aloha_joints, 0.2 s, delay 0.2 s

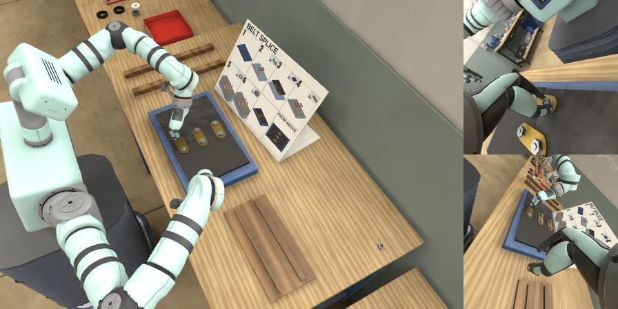R joints 97 106 -72 122 146 -66 -14, 431 -266 999, 0 0 -100, 41 91 0, 17, tips 13 19 105, 13 60 105, 5 36 62. L joints 104 48 -82 95 155 -78 -48, 449 14 912, 1 0 -100, 63 77 0, 5, tips 14 -27 104, 13 -51 106, 6 -37 53. Torso joints 160. Base. Camera 290 -717 1887, 25 50 -83, 90 -44 0
[1.820, 0.841, -1.439, 1.666, 2.697, -1.365, -0.845, 0.06, 0.014, -0.027, 0.104, 0.013, -0.051, 0.106, 0.006, -0.037, 0.053, 1.693, 1.853, -1.264, 2.134, 2.551, -1.158, -0.251, 0.21, 0.013, 0.019, 0.105, 0.013, 0.060, 0.105, 0.005, 0.036, 0.062, 0.160, 0.000, 0.000, 0.000]

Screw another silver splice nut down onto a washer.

[1.803, 0.838, -1.417, 1.662, 2.686, -1.384, -0.828, 0.08, 0.014, -0.026, 0.104, 0.013, -0.052, 0.106, 0.006, -0.037, 0.053, 1.691, 1.851, -1.265, 2.132, 2.550, -1.157, -0.253, 0.21, 0.013, 0.019, 0.105, 0.013, 0.060, 0.105, 0.005, 0.037, 0.062, 0.160, 0.000, 0.000, 0.000]
